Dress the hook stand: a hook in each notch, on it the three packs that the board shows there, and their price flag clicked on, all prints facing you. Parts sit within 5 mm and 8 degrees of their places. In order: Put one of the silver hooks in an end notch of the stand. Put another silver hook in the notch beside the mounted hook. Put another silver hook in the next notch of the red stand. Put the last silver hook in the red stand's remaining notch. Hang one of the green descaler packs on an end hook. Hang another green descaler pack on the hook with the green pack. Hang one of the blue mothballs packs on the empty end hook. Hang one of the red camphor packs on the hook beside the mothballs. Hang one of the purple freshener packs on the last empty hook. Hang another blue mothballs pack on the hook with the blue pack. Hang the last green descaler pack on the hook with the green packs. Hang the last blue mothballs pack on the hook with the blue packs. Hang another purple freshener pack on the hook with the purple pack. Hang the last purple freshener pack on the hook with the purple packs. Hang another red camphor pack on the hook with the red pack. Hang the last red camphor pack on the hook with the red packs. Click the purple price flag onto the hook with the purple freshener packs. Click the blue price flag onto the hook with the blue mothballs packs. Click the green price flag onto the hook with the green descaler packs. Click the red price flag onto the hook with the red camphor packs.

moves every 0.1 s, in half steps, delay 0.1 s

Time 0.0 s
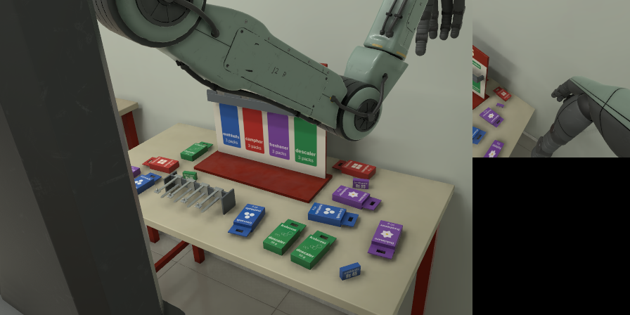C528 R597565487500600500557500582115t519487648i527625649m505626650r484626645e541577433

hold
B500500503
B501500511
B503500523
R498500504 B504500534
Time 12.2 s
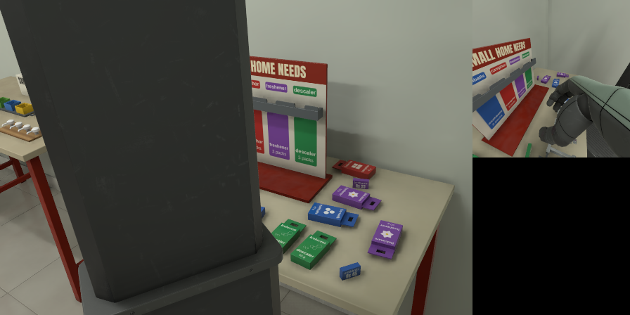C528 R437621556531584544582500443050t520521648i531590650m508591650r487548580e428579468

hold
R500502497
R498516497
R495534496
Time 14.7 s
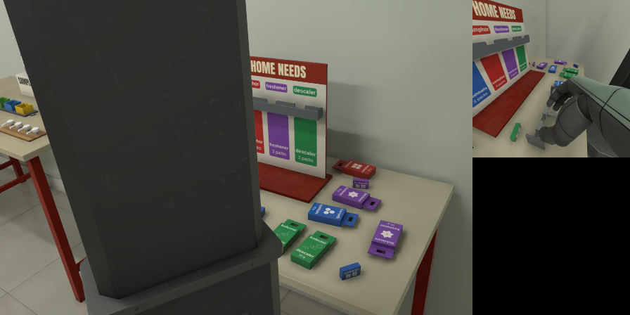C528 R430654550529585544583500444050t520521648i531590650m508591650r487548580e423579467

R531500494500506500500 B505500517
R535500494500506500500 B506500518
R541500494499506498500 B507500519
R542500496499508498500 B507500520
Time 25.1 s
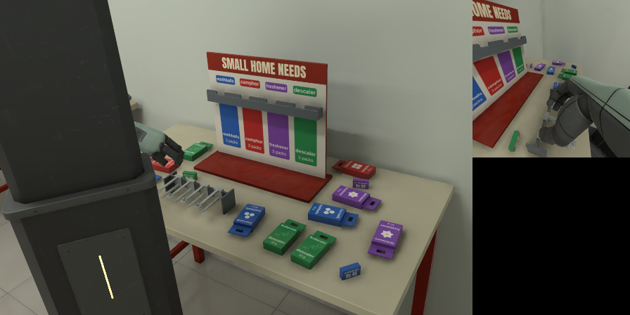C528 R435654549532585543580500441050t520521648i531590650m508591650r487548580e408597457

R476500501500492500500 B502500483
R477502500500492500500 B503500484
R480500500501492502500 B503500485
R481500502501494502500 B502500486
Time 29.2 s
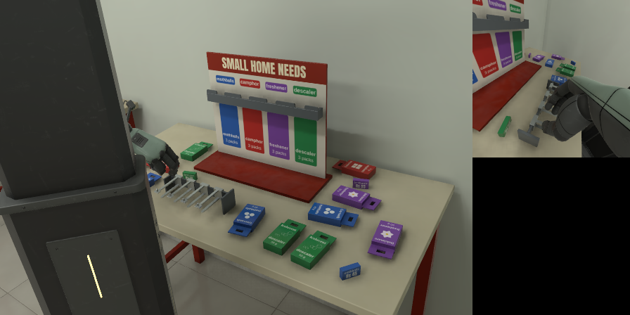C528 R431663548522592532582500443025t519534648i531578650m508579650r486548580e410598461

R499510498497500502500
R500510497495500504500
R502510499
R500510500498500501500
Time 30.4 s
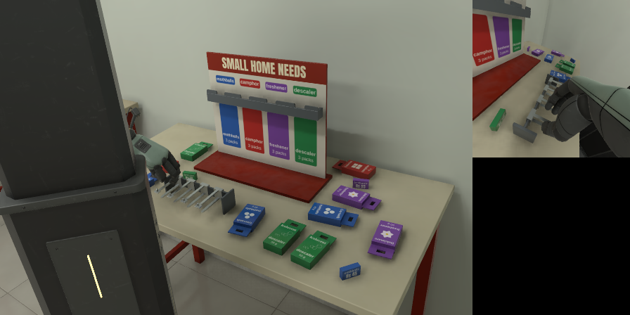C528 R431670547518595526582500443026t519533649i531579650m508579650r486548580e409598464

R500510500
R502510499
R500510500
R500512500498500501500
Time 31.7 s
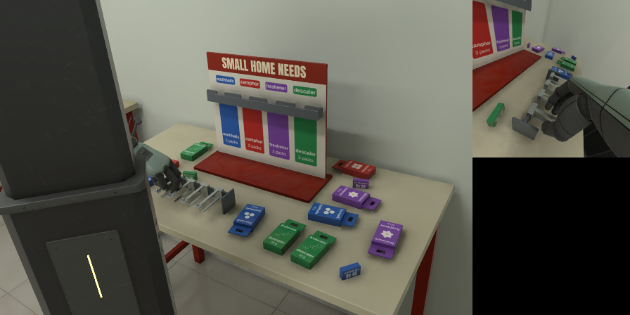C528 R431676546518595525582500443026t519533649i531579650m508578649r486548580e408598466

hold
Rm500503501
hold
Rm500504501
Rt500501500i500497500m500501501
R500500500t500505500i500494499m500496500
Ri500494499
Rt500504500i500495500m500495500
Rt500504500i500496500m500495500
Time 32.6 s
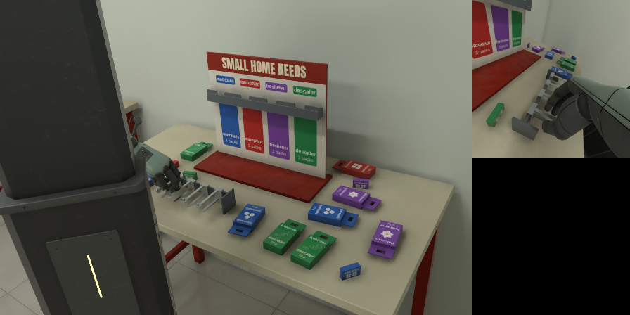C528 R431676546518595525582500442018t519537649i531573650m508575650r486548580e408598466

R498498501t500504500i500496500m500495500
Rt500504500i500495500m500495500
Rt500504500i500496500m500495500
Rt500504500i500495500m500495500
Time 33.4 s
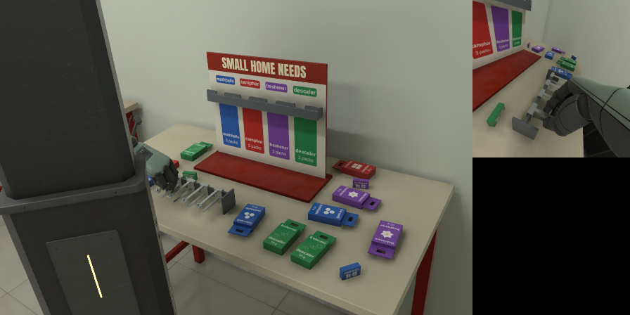C528 R431676547518595525582500442004t520542649i531567650m508564650r486549580e408598466

Rr500500496
Ri497487495r500500497
R500492500t500512495m500496498r500500497
R500488500t501515494i498488495m499495498r500501497
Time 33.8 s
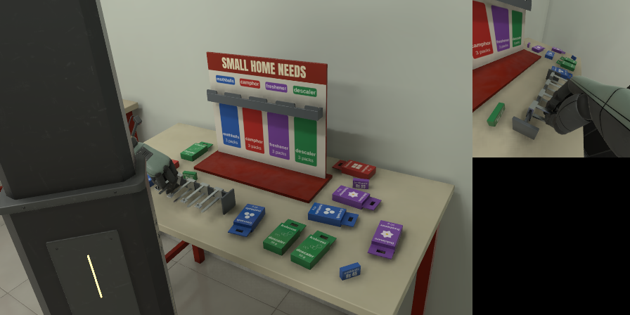C528 R431676547518595525582500442000t521552646i530564649m508560646r487549575e408598466

R500488500t500509497i499491496m499497499r500501497
R500490500t500510497r500501497
R500488500t500512495i498490496m500496498r500501497
R500488500t500515493i497489495m500495497r500501497
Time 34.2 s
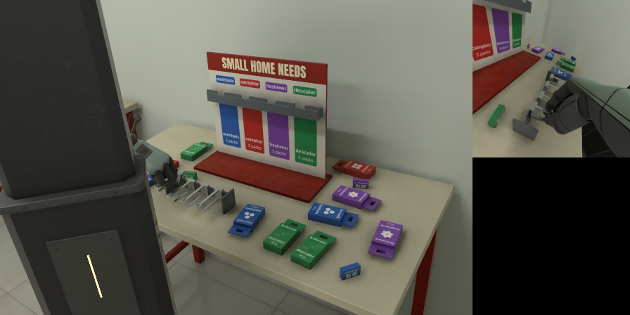C528 R431674547518595525582500442000t520551646i531564649m507560647r486550571e408598465

R500488500t500515494r500501498
R500488500i498489495m500494497r500501498
R500490500t502517493i499490496
R500490500
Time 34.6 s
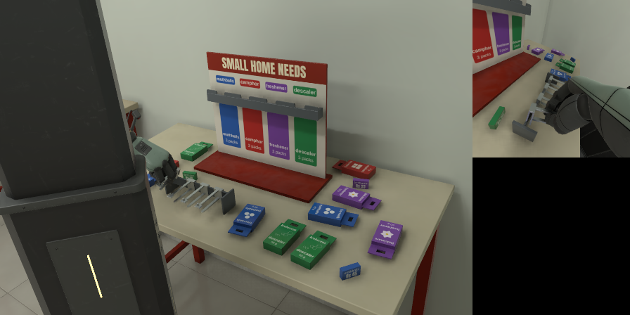C528 R431671547518595525582500442000t520552646i530563649m507560647r486551568e409598464

R500488500
R500488500
R500488500
R502490499
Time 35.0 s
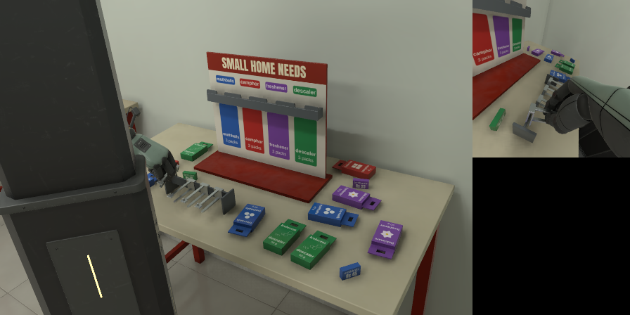C528 R431669547518595525582500443000t521553646i531563649m508560647r486551567e409598464

R502494499
hold
hold
R505484506
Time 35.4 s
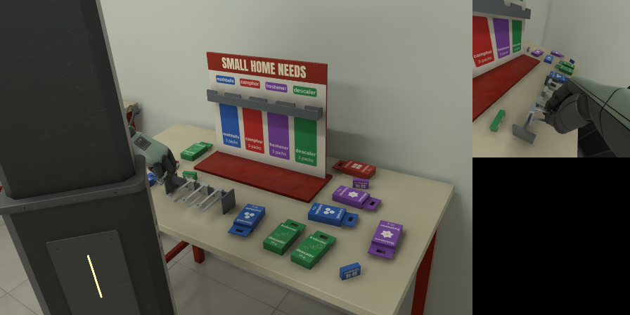C528 R431668546518595525582500443000t521553646i531563649m508560647r486551567e409598463

R511466514
R516450518
R520438523
R523434528
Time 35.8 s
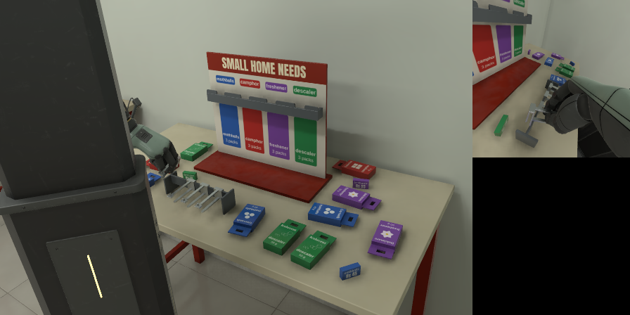C528 R433661549518595525582500443000t521553646i531563649m508560647r486551567e408598464

R524438529
R528442534
R533444538
R533448540
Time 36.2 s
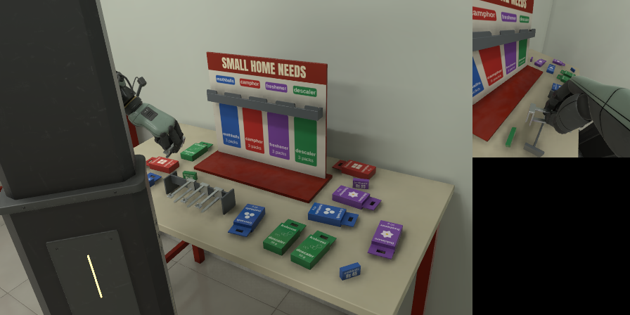C528 R439647556517595525582500443000t521553646i531563649m508560647r486551567e407598470

R532452543
R535454544
R538452544
R538452544
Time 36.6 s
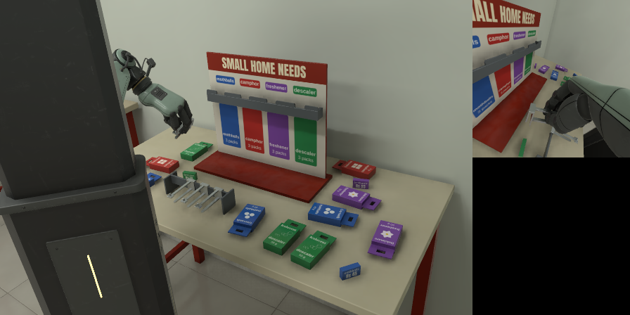C528 R448634566517595525582500443000t521553646i531563649m508560647r486551567e407598483

R536452545
R537454547
R540458547
R543466550
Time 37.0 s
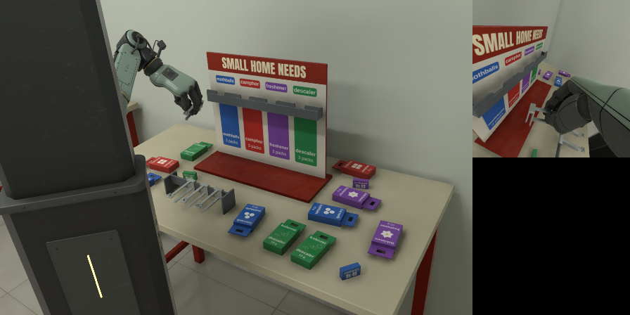C528 R455625575517595525582500443000t521553646i531563649m508560647r486551567e409597493

R541474552
R534482542
R522488529
R510494513
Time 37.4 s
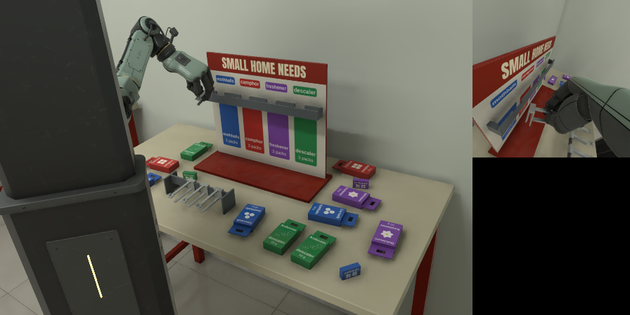C528 R464619586517595525582500442000t521553646i531563649m508560647r486551567e412594506

hold
R500500500502500499500
R500500500
hold
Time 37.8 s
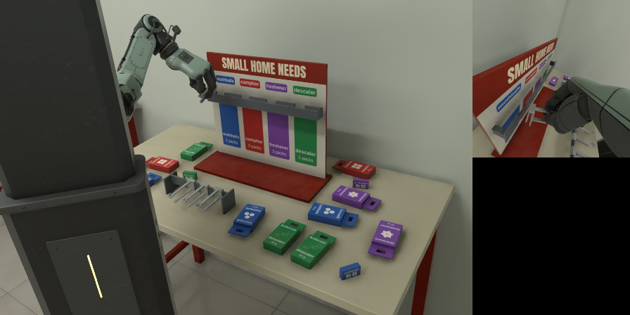C528 R466619587518595525582500442000t521553646i531563649m508560647r486551567e413593508

hold
hold
hold
hold
R501500502499502498500
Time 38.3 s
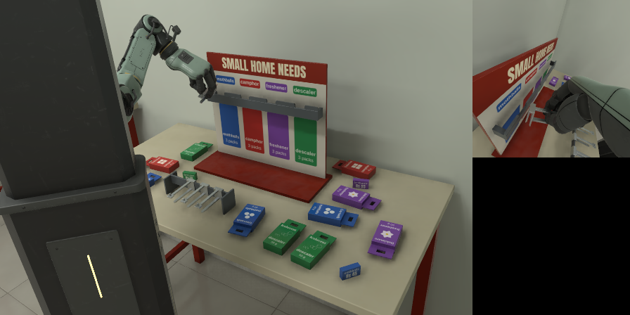C528 R466619587518595526582500442000t521553646i531563649m508560647r486551567e413593507

R500500503496506495500
R501500504493508490500
R499500506492508489500
R499502506492510489500
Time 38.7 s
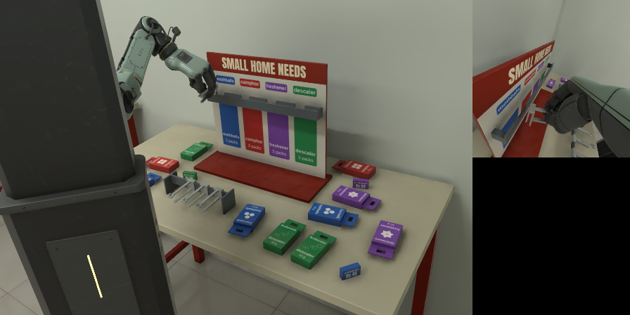C528 R466619588524595521579494439000t521553646i531563649m508560647r486551567e412592510

R501500504492510489500
R501500504492510489500
R501502504492510489500
R502502506490510487500
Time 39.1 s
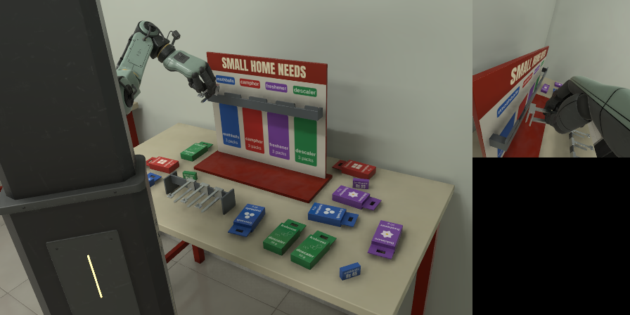C528 R467619589533593512573483434000t521553646i531563649m508560647r486551567e412591515

R502502506492508489500
R501500504495504494500
R500500500
hold
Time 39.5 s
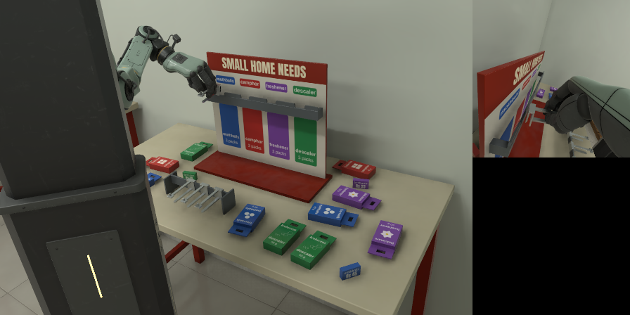C528 R467619590540591506568474431000t521553646i531563649m508560647r486551567e411588519

hold
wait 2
R500500500
R500500500500502500500
hold
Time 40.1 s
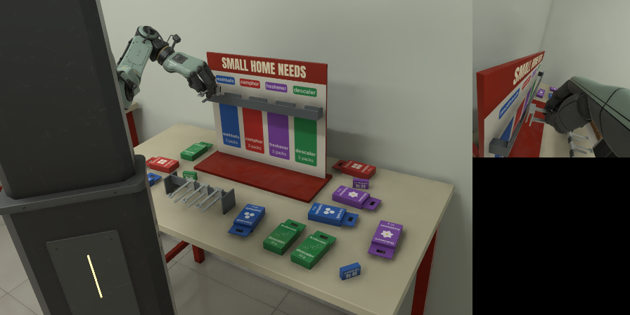C528 R467619589540591506568475432000t521553646i531563649m508560647r486551567e411589519

hold
hold
R500500500
Re499488496
Re499480496
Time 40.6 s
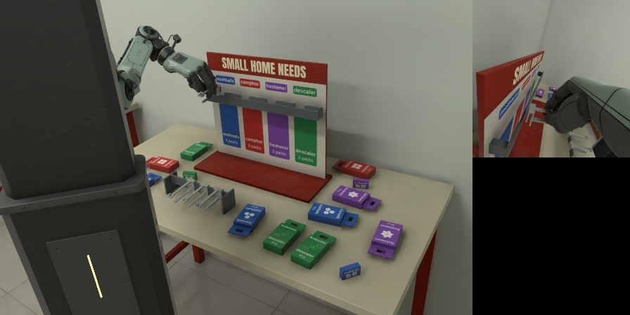C528 R467620589540591506568474431000t521553646i531563649m508560647r486551567e411588520

Re499480496
R499500498
hold
hold
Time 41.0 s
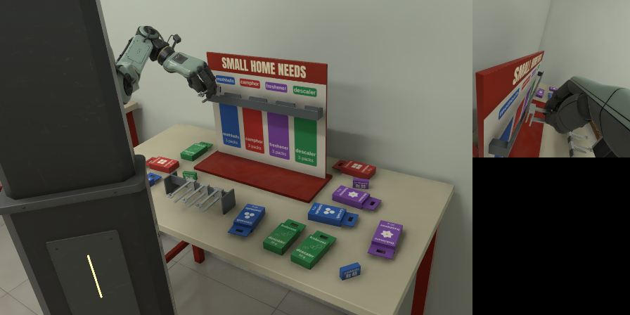C528 R467620589540591505568474431000t521553646i531563649m508560647r486551567e411585519

hold
R501498502499500498500
R501496504498502497500
R502498509497506492500
R503500510496506491500
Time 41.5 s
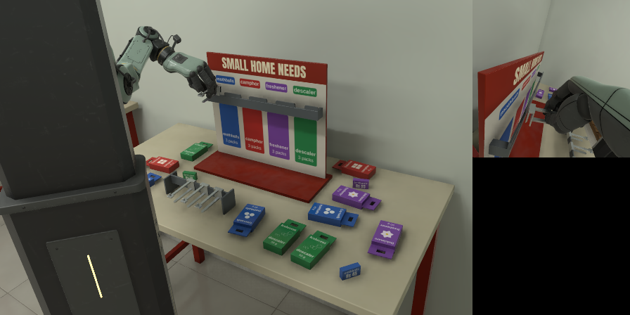C528 R468619590541591504567473431000t521553646i531563649m508560647r486551567e411584520

R503500510494506492500
R503500510495506494500
R502500506
R501500502499500498500
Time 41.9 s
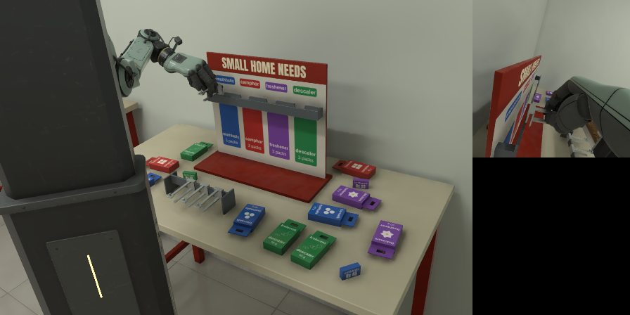C528 R468619592547588499562466429000t521553646i531563649m508560647r486551567e411581526

hold
hold
hold
hold
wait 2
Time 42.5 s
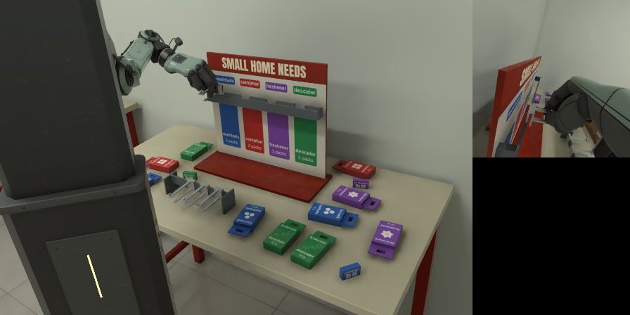C528 R469619592548588498561465429000t521553646i531563649m508560647r486551567e411581526

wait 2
R501500504
R502502509
R502504506
R500508500
R499510498
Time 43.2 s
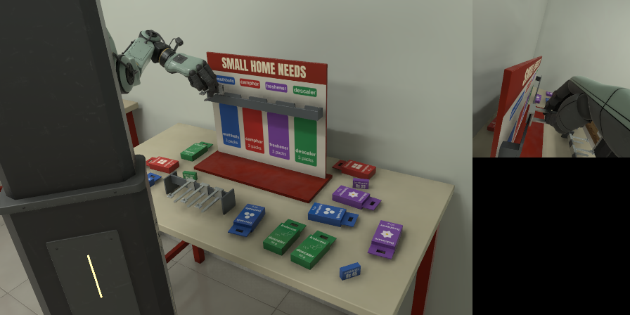C528 R469620593548588498561465429000t521553646i531563649m508560647r486551567e412580528

R500510497
R502510499
R500510500
R500508500
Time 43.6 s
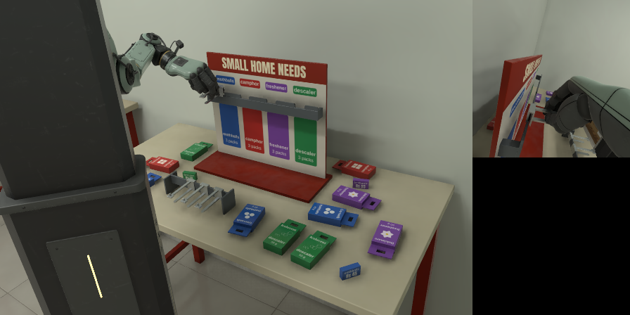C528 R469622593548588498561465429000t521553646i531563649m508560647r486551567e412581527

hold
hold
hold
hold
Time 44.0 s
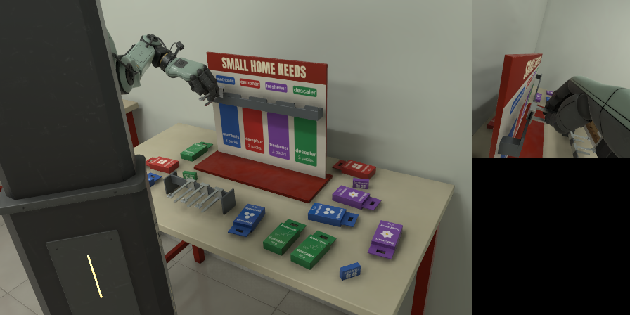C528 R469623593548588498561465429000t521553646i531563649m508560647r486551567e412581527

hold
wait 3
R501498502
R501494504499502498500
R501492504498504497500
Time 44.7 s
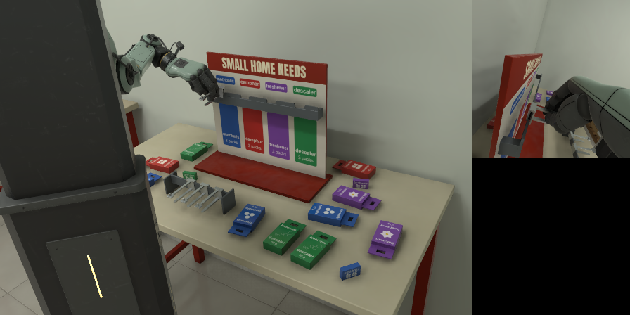C528 R469623593548588498561465429000t521553646i531563649m508560647r486551567e412581527

R501496504
R501500504499502498500
R501506502
R500510500
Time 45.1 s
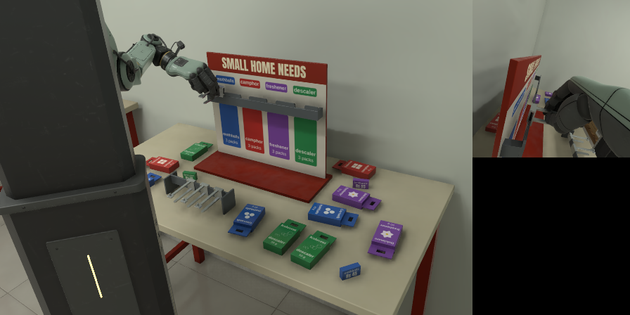C528 R469622594549587496559463428000t521553646i531563649m508560647r486551567e412579530

R498512501500502497500
R498512501
R498508501
R498504501
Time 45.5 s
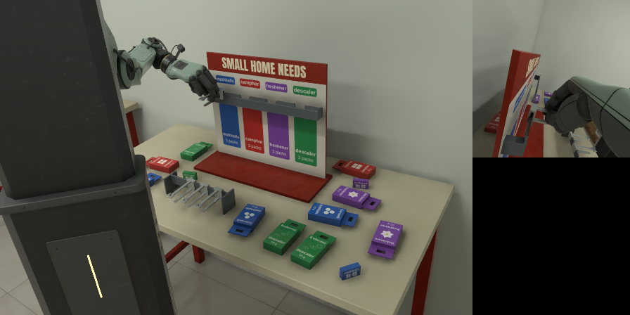C528 R469625594550586495558462428000t521553646i531563649m508560647r486551567e412578531

hold
hold
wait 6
R500504500
R499508498
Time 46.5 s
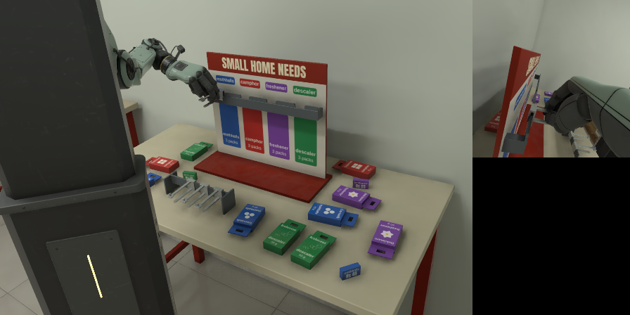C528 R469625594550586495558462428000t521553646i531563649m508560647r486551567e412578531

R499512498
R500512500
R500512500
R500498500
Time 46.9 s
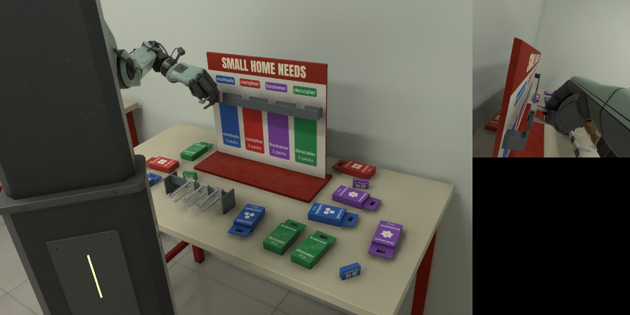C528 R469627594550586495558462428000t521554646i531563649m508560647r486551567e412578531

hold
hold
hold
hold
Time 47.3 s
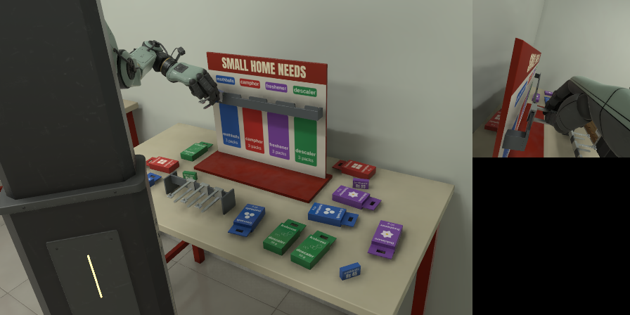C528 R469627594550586495558462428000t521554646i531563649m508560647r486551567e412578531

hold
hold
R502500499
hold
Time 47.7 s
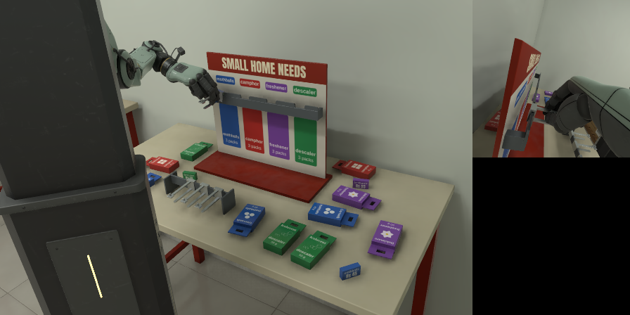C528 R469627594550586495558462428000t521554646i531563649m508560647r486551567e412578531

R500500500
hold
Rt501510496i498494498m499496498
R500496500t500502500i500499500m500499500
R500494500t500499500i500501500m500501500
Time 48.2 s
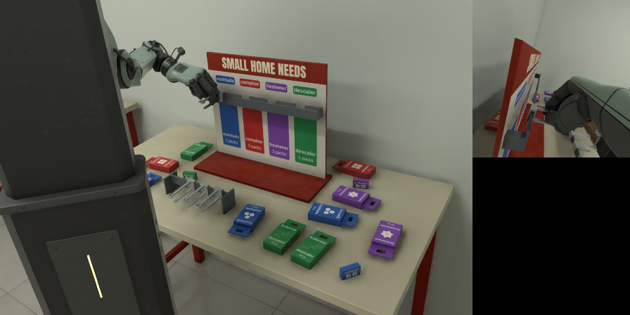C528 R469627594550586495558462428000t521553646i531563649m507560647r486551567e412578531

R498494501
R498494501t500500499i500501499m500501499
Rt500499500m500502500
R500498500t500497500i500503500m500504500
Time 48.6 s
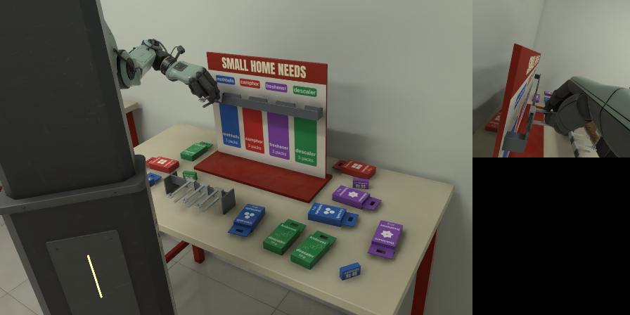C528 R469626594550586495558462428000t521551646i532565649m508562647r486551567e412578531

R500498500t499490502i500508501m501511502r500498505
Rt499484502i499512501m501514502r500497507
Rt499479502i499513501m500514502r500498509
Rt499484500m500509501r500499507
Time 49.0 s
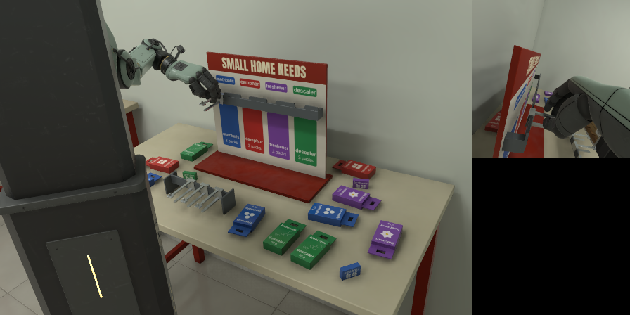C528 R469626594550586495558462428018t520538648i531575650m509575649r486549573e412578531

Rt500495500r500500505
Rt500502500
hold
Rr500500501
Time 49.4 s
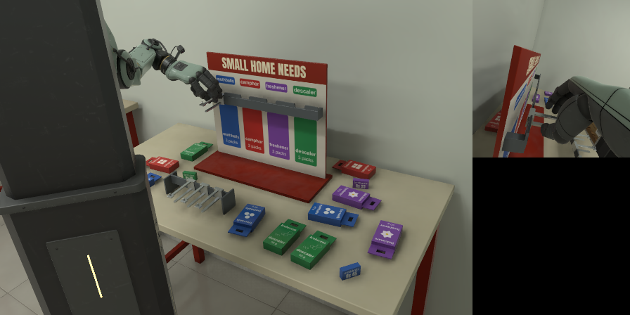C528 R469626594550586495558462428032t520530648i531581650m508581649r486548579e412578531

hold
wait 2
R499490498501498504500t500502500i500497500m500498500
R499480496504494509500i500498500m500499500
R498470491510490513500t501510498i499494499m499496499r500500498
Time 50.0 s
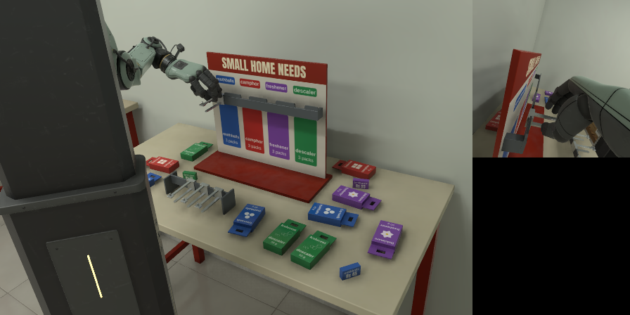C528 R469624594548588497560464428029t520532648i531580650m508580649r486548580e412579530

R496466485511486514500t500501500i500499500m500499500r501500500
R491474472512484516500t500506499i500496499m500497499r500500499
R485488456512484516500t499497501i500502500m500501501r500500501
R479494448512486516500i500502500
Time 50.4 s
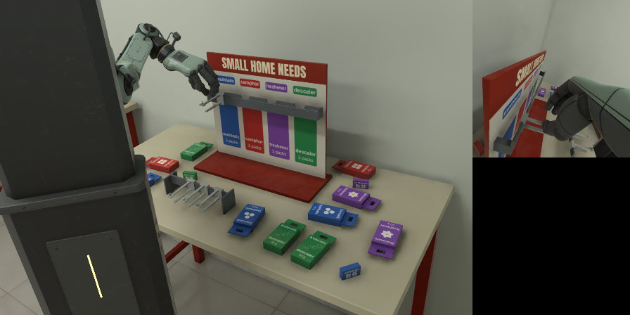C528 R467618590537593509571479433020t520537648i531576649m508578649r487548579e411585520

R475494444512486519500m500501501
R476494441510486517500
R476498441509486516500t500499500
R475514444506492511500
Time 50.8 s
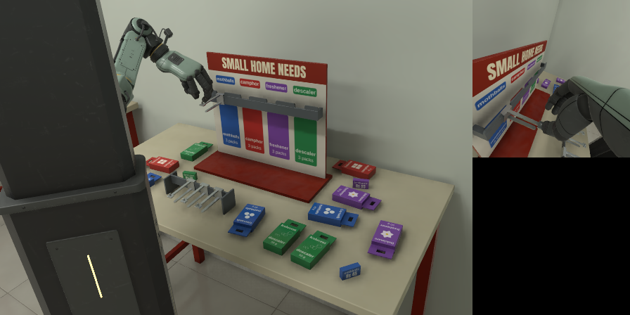C528 R460617577522595522580495440025t519534649i530579650m508579650r487548580e410591501

R477528445500496507500
R479536446496498505500
R483540443495500504500
R481540442495500504500
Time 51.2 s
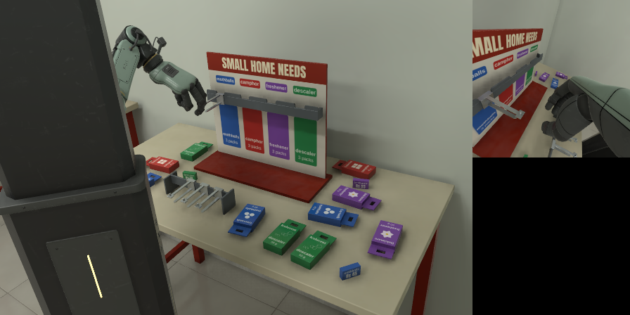C528 R455623565516596523582500443026t519534648i530579650m508579650r487548580e408594486

R479542441495500504500
R480548450494500505500
R482552459494502505500
R485560466491502504500
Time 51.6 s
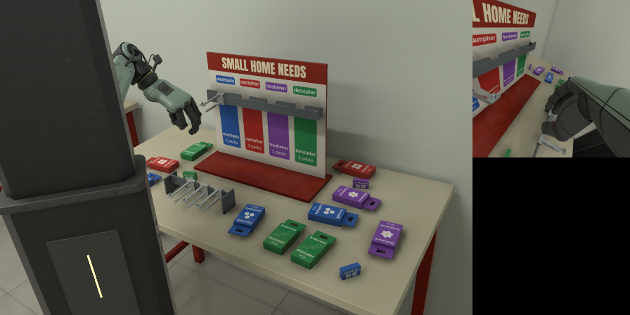C528 R451634553514597519582500443026t519534648i530579650m508579650r487548580e406595473

R488564471491500504500
R489564476492500506500
R488566477492500506500
R488566477492500506500
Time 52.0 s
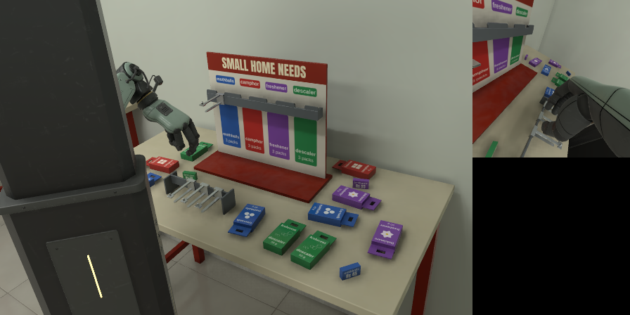C528 R447648546510599513582499442026t519534648i530579650m508579650r487548580e406595468

R488564474492500506500
R490552477494500505500
R491536484496500505500
R493520490
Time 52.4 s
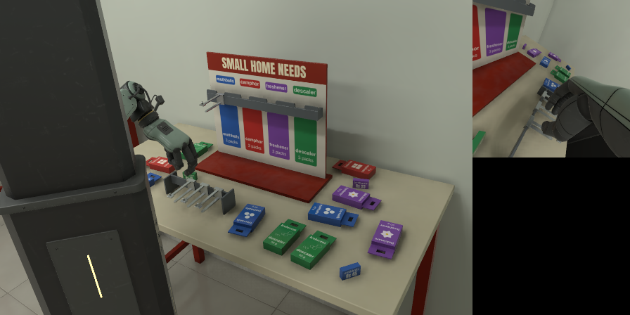C528 R445661541506600507582499442026t519534648i530579650m508579650r487548580e406594466

R499506496
hold
hold
hold
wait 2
